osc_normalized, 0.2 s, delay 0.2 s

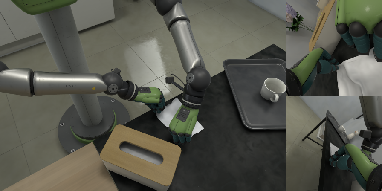R 520 179 26, 31 17 -94, 25 93 25, 0, tips 15 40 126, 24 49 125, 7 51 127, -10 41 66, -21 39 60. L 664 182 25, 26 7 -96, -31 95 -1, 0, tips 15 -40 126, 24 -50 126, 7 -50 127, -10 -40 66, -21 -40 59. Camera 882 -97 708, -52 31 -80, 52 86 -1

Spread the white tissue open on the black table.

[0.000, 0.009, 0.123, -0.105, -0.029, -0.001, 1.00, 0.000, 0.007, -0.004, 0.000, 0.000, 0.000, 0.000, 0.000, 0.000, 0.000, 0.000, -0.010, 0.001, 0.000, -0.007, 0.000, 0.019, 0.144, -0.116, -0.008, -0.023, 1.00, 0.003, -0.035, -0.013, -0.005, 0.013, -0.007, 0.001, 0.017, -0.007, 0.000, 0.000, -0.006, 0.002, 0.000, -0.009]
